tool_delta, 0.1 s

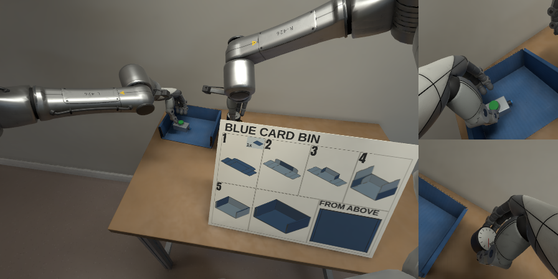R 88 454 536, 0 100 0, 28 0 96, 42, tips 13 19 134, 25 77 136, 7 77 136, -11 72 131. L -115 489 578, 22 97 -9, -36 0 -93, 40, tips 14 -22 134, 25 -79 135, 6 -79 135, -11 -80 132. Base. Head -9 47. Camera 1404, 0 73 68, 100 0 0

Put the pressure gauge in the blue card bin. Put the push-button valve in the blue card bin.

R545494499500500500485t500531492i498482495m500489497r500500500 L478513461501497492505t500503500i500497500m500496500r500497500 B500500500
